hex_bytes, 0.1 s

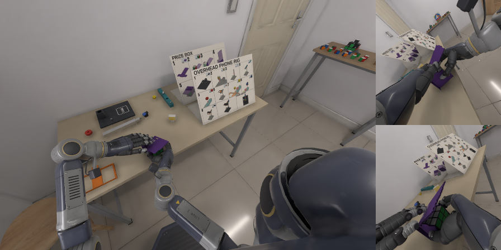R -154 561 342, -72 31 63, 66 0 75, 58, tips 14 13 124, 24 86 125, 6 86 125, -10 41 62, -21 40 56. L -238 552 298, 14 98 11, -76 18 -62, 29, tips 55 -104 74, 27 -143 97, 4 -153 102, -18 -145 97, -40 -123 85. Base. Camera 603, 0 75 66, 100 0 0

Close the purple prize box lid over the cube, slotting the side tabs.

8008008008008008008DE8017E98007F680E8028008008008018087E37FC7FA7ED800800800800800800B6C800800800800800800800800800800800800800800800800800800
